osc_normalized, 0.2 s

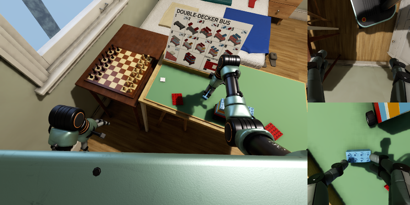R 563 -319 70, 0 0 -100, -79 61 0, 43, tips 0 -31 145, 12 30 147, -12 30 147. L 258 257 152, 0 0 -100, -93 36 0, 126, tips 0 75 145, 12 -74 147, -12 -74 147. Base. Camera 116 1 771, 46 1 -89, 2 -100 0

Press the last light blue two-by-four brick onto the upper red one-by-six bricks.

[0.000, -0.004, -0.006, 0.000, 0.000, 0.000, 0.30, 0.000, 0.000, 0.000, 0.000, 0.000, 0.000, 0.000, 0.000, 0.000, 0.000, 0.000, 0.000, 0.000, 0.000, 0.000, -1.00, 0.000, 0.000, 0.000, 0.000, 0.000, 0.000, 0.000, 0.000, 0.000, 0.000, 0.000, 0.000]
